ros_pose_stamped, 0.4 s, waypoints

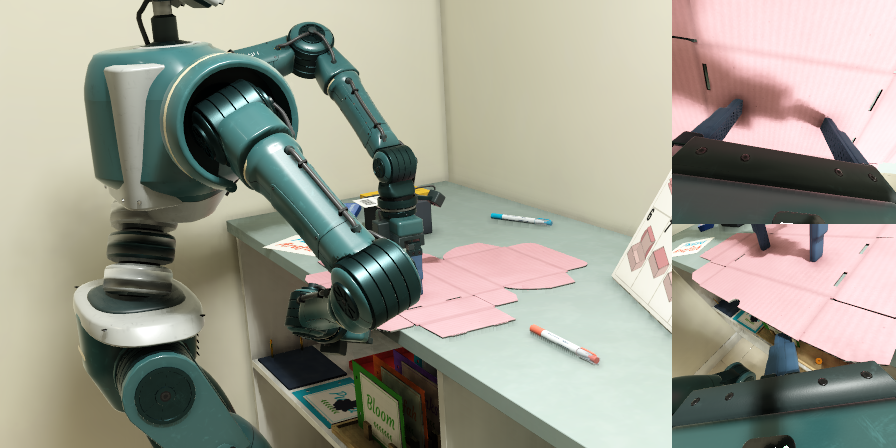R 265 -81 772, 62 60 -50, 70 -72 0, 0. L 404 10 815, 1 0 -100, -10 -100 0, 110. Base. Camera -323 -1408 1338, 38 89 -25, 91 -41 -8
right_pose: {position: {x: 0.2654, y: -0.0807, z: 0.7717}, orientation: {x: -0.803, y: -0.327, z: -0.463, w: 0.188}}
right_gripper: {position: 0.0000}
left_pose: {position: {x: 0.4040, y: 0.0104, z: 0.8149}, orientation: {x: 0.999, y: -0.049, z: 0.003, w: 0.000}}
left_gripper: {position: 0.1099}
base: {forward: 0.0000, left: 0.0000, turn_left: 0.000}

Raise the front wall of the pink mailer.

right_pose: {position: {x: 0.2662, y: -0.0744, z: 0.7826}, orientation: {x: -0.803, y: -0.326, z: -0.462, w: 0.188}}
right_gripper: {position: 0.0005}
left_pose: {position: {x: 0.4019, y: 0.0111, z: 0.8091}, orientation: {x: 0.999, y: -0.051, z: -0.001, w: 0.002}}
left_gripper: {position: 0.1100}
base: {forward: -0.0002, left: 0.0000, turn_left: 0.000}
